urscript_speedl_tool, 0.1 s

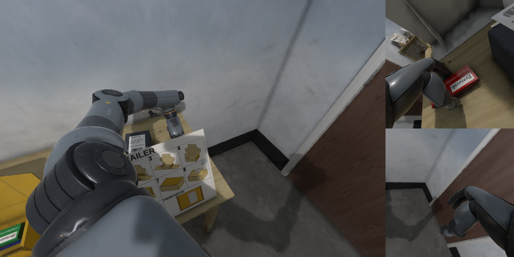R 516 323 115, 4 100 8, 48 -9 87, 57, tips 17 10 123, 27 83 124, 6 84 125, -16 83 121. L -95 657 545, 0 100 0, -49 0 87, 64, tips 17 -7 123, 27 -87 125, 6 -87 125, -16 -88 121. Base. Head 43 46. Camera 675, 0 72 70, 100 0 0

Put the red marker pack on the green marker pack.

speedl(in_tool([0.000, 0.000, 0.000, 0.00, 0.00, 0.00]), a=5) # right
rq_move(105) # right
set_thumb([0.000, 0.000, 0.000]) # right
set_index([0.000, 0.000, 0.000]) # right
set_middle([0.000, 0.000, 0.000]) # right
set_ring([0.000, 0.000, 0.000]) # right
speedl(in_tool([0.000, 0.000, 0.000, 0.00, 0.00, 0.00]), a=5) # left
rq_move(141) # left
set_thumb([0.000, -0.027, 0.000]) # left
set_index([-0.003, 0.032, 0.000]) # left
set_middle([0.000, 0.035, 0.000]) # left
set_ring([0.003, 0.037, 0.000]) # left
set_base([0.000, 0.000, 0.00])
set_head([0.00, 0.00])
